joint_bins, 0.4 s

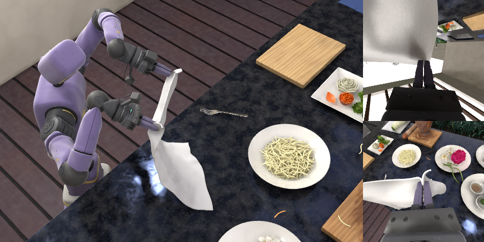R joints 124 67 -66 114 -107 98 49, 375 -264 385, 84 -14 -52, -16 -99 0, 2. L joints 143 17 -97 95 79 -71 -105, 417 -35 385, 86 -18 -48, 19 98 -1, 2. Torso joints 397. Camera 503 -1168 1440, -3 66 -75, 100 -3 -6

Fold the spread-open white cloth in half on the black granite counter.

124 116 129 105 92 95 116 0 124 116 126 92 100 147 117 16 128
